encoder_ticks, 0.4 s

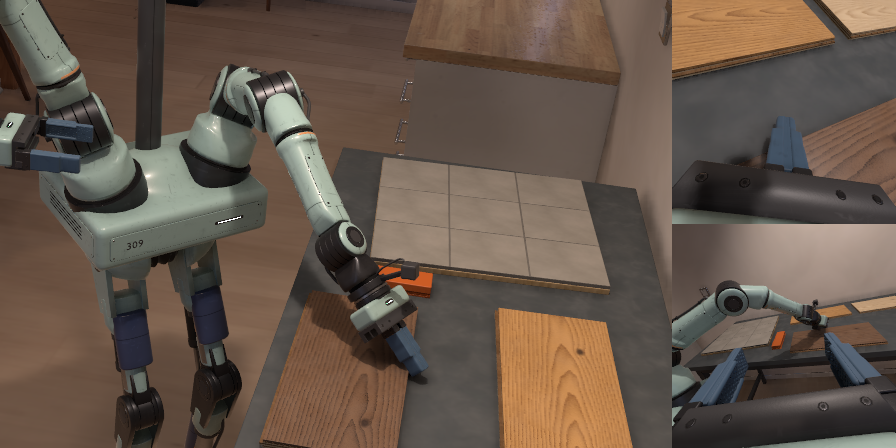R joints 11 -14 -48 132 55 92 42, 218 -273 276, 57 82 -7, 82 -57 -5, 94. L joints -33 70 -38 65 129 -15 81, 690 74 26, 75 19 -64, 25 -97 0, 0. Torso joints 340. Camera 1581 -835 968, -68 55 -49, 59 80 8
2170,1892,1499,3554,2672,3095,2531,94,1678,2840,1612,2786,3517,1879,2973,0,340

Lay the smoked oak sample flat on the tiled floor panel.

2170,1894,1499,3552,2674,3096,2532,94,1558,2864,1565,2859,3518,1866,3072,0,340
